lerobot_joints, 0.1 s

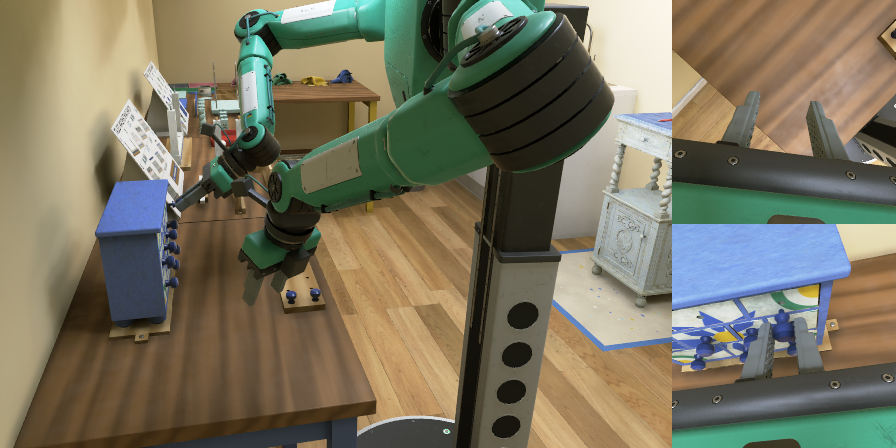R joints 81 31 -125 115 3 -71 -66, 581 -106 180, 81 10 -58, 13 -99 1, 20. L joints 84 80 -123 134 -130 40 20, 390 297 185, 29 -31 -90, -74 -68 0, 46. Torso joints 855. Base. Camera 343 1092 625, -7 -92 -39, -100 7 1
{"right_j1.pos": 80.7, "right_j2.pos": 31.0, "right_j3.pos": -124.6, "right_j4.pos": 115.3, "right_j5.pos": 2.7, "right_j6.pos": -71.0, "right_j7.pos": -65.7, "right_grip.pos": 18, "left_j1.pos": 83.6, "left_j2.pos": 80.1, "left_j3.pos": -122.5, "left_j4.pos": 134.1, "left_j5.pos": -129.5, "left_j6.pos": 39.9, "left_j7.pos": 19.9, "left_grip.pos": 42, "t1.pos": 855.4, "forward.pos": 0.0, "left.pos": 0.0, "turn_left.pos": 0.0}

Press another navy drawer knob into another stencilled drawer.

{"right_j1.pos": 80.7, "right_j2.pos": 31.1, "right_j3.pos": -124.6, "right_j4.pos": 115.3, "right_j5.pos": 2.7, "right_j6.pos": -70.9, "right_j7.pos": -65.7, "right_grip.pos": 9, "left_j1.pos": 83.6, "left_j2.pos": 80.1, "left_j3.pos": -122.5, "left_j4.pos": 134.1, "left_j5.pos": -129.5, "left_j6.pos": 39.9, "left_j7.pos": 19.9, "left_grip.pos": 42, "t1.pos": 855.4, "forward.pos": 0.0, "left.pos": 0.0, "turn_left.pos": 0.0}
